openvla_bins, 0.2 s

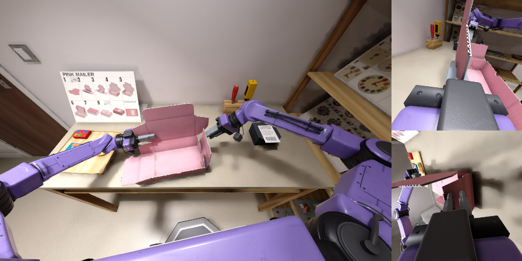R 66 19 610, -71 45 55, 70 35 63, 16. L -204 22 617, 98 -19 11, 21 75 -62, 7. Base. Camera 616, 0 -64 -77

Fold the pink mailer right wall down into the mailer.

118 130 127 128 128 128 52 128 128 128 128 128 128 1 128 128 128
